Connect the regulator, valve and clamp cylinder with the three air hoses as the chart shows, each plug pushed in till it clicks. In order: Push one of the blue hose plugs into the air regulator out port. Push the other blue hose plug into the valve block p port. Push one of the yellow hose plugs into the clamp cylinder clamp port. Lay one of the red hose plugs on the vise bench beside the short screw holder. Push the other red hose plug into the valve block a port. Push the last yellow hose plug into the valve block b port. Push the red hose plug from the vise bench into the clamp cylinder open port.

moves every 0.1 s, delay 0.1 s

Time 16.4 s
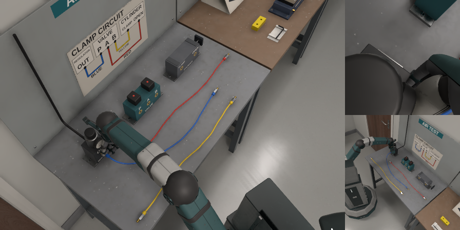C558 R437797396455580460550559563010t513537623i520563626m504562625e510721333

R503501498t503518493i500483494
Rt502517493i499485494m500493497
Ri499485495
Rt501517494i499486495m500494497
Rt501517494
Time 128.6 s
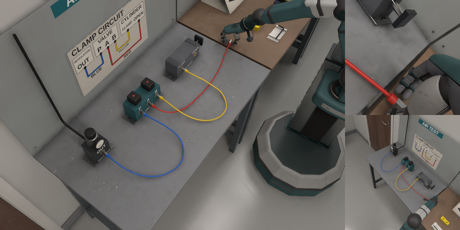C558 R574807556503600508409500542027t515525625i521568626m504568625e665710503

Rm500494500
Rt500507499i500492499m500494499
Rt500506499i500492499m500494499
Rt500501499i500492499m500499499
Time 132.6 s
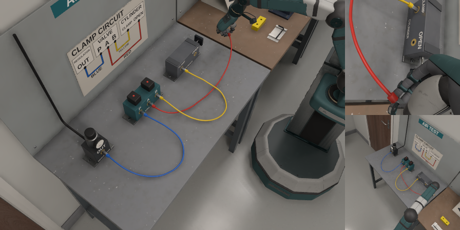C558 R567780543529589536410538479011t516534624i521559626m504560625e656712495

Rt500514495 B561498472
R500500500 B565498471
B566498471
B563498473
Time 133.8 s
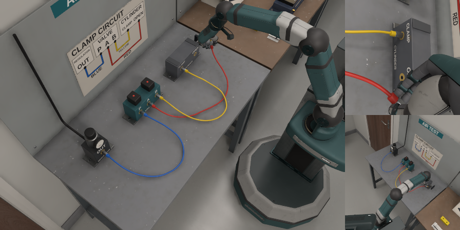C558 R547780524534589530408538494011t514534624i521559626m504560625e626712461

hold
hold
hold
hold
R499503498500496498500t502515495m501495497
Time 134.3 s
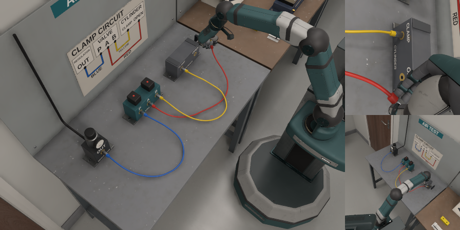C558 R547780524534589530408538494011t514534624i521559626m504560625e626712461

R497506495500492496500
R495510492500488494500
R495512491500485493500
R495514490500484493500
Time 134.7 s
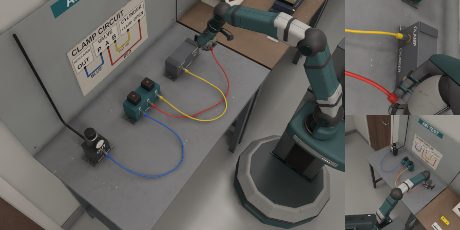C558 R546782523535587534411542485011t515534624i521559626m504560624e624713462

R495515490500483493500
R496514491500483493500
R496513492499483493500
R497513494499483493500
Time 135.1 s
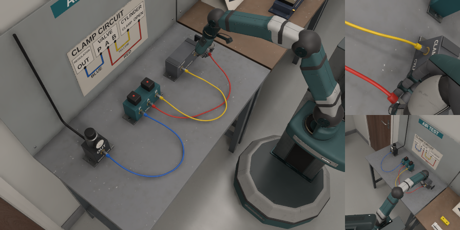C558 R544788519535583543422551464011t515534624i521559626m504560624e620715462

R497514495498483493500
R498514497498484493500
R497513499498484493500
R494512502498486494500
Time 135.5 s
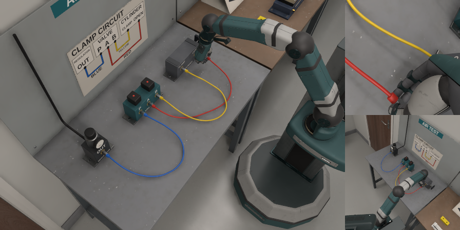C558 R542793517532581549438557446011t515534624i521559626m504560624e615719464

R491510504498489496500
R490506506499493497500
R491502507
R494500505500499500500
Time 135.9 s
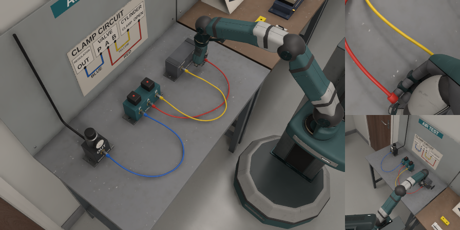C558 R539797519529580553453560435011t515534624i521559626m504560624e609725467

hold
hold
Rt503516495
R500500500
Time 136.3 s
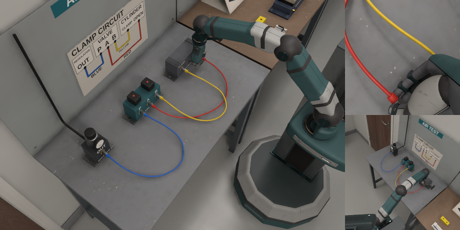C558 R538797520529580553453560435011t515534624i521559626m504560624e608726467

R499500501499499499500
R498500502499498498500
R497500503499497497500
R498500502499498498500
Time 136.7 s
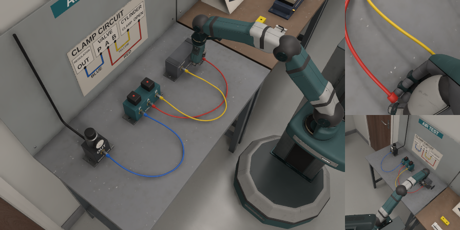C558 R537797521529580553454560434010t516534624i521559626m504560624e607727468

R497499503499499499500
R496499503
R495500504
R496500503500500500500
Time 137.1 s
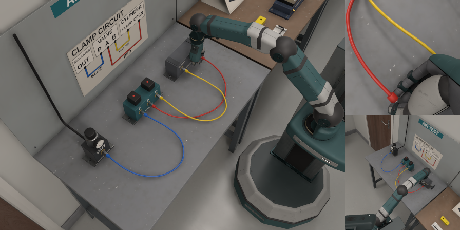C558 R536797522530580552457560433010t516534624i521559626m504560624e605730469

R498500502
hold
Rt501517494i499486495
Rt501519493i499485494m500494498
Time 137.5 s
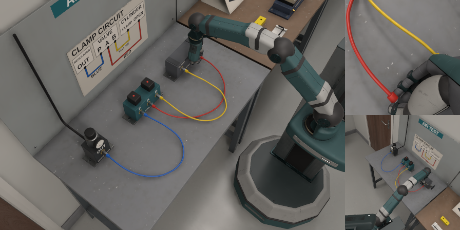C558 R535797523530580552457560433010t516534624i521559626m504560624e604732470

Rt502525490i499481492m500492497
R498499502t504533484i498476489m500489495
R496499504t504534484i498475489
R495500505t503531486i497478490
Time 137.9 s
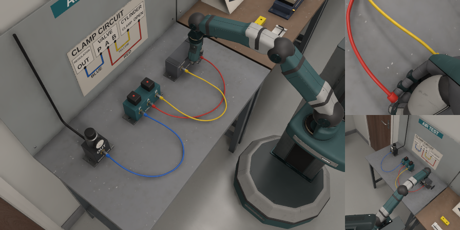C558 R534797523530580552457560433009t516535624i524558626m504560624e603733471

R495500506t503534483i495476489m501488495
R495500507
R494500507501500501500
R494500508i495475488m500487494
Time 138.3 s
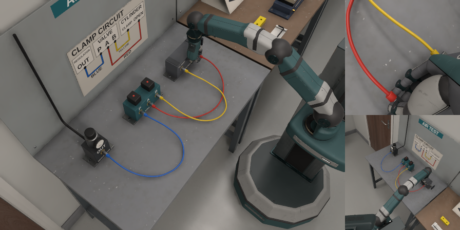C558 R533797524530580552457560432009t517536624i524559626m505560625e602735472

R494499509m500488494
R496499508
R497498507501501501500
R496499507
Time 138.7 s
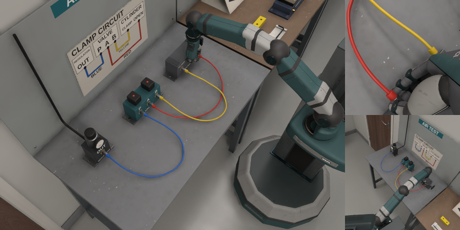C558 R532797525530580552458560432009t518537623i525561627m505562625e601737473

hold
hold
R498500504t501528486i495474488m500487495
R499500501501500501500t500524489i495477490m499489496
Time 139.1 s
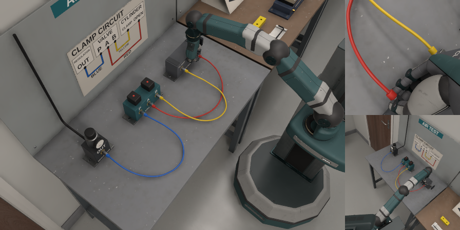C558 R532797525530580552457560433009t518538623i525561627m505562625e601737473

R500500499t500521491i496479491m499490496
R501501498t501519492i498480492m500491497
R502501498t501517493i497482493m501492497
R502500499500500500500t501517494i497484494
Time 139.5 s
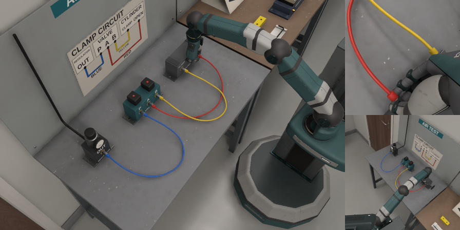C558 R533797525529580553457560433009t516537623i523560626m504562625e602735472

R502500498t502517494m501494498
Rt503516494i499485495m500494498
Rt503513496i500488496m500495499
Rt503515495i500487496
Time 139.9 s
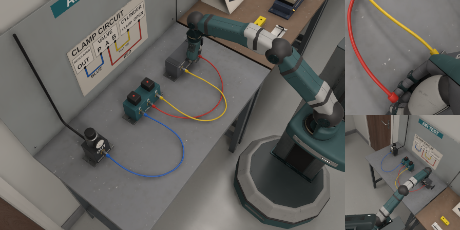C558 R533797524529580553457560433010t515535624i522560626m504561625e603734471

Rt502512496i499490496m500496498
R502500500t501505499i499497499m500499499
Rt500499500i499501500m500501500
Rt500497500i500503500m500503500
Rt500495500i500505500m500505500
Rt501484500i500517499m500513500
Ri500514499m500512500
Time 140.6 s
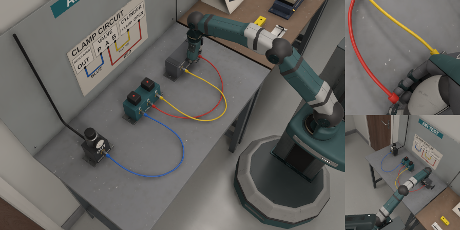C558 R533797524529580553457560433016t514532624i521563626m504564625e603734471

Rt501489500i500509499m500508500
Rt500496500
hold
R499498499i500499500
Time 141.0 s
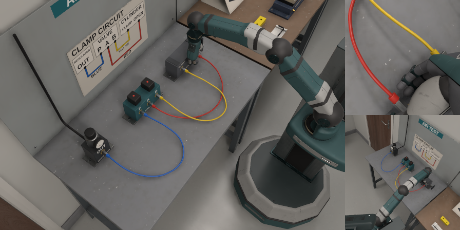C558 R533797524529580553457560433042t515518624i521576625m504575625e603734471

R498490493500499500500
R497479487500498500500
R501464485500497500500
R507454487
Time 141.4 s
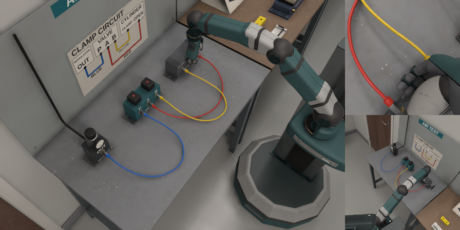C558 R532791521528580553458560432042t515518624i521575625m504575625e603732470

R518453484
R528460478
R536471473500499500500
R541479470
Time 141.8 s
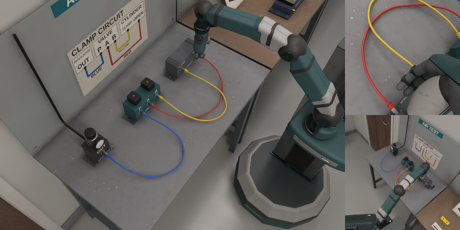C558 R541773513527580554459560431042t515518624i521575625m504575625e611722464

R543483469500499499500
R542485469500499499500
R536488473500499499500
R529490479500499499500
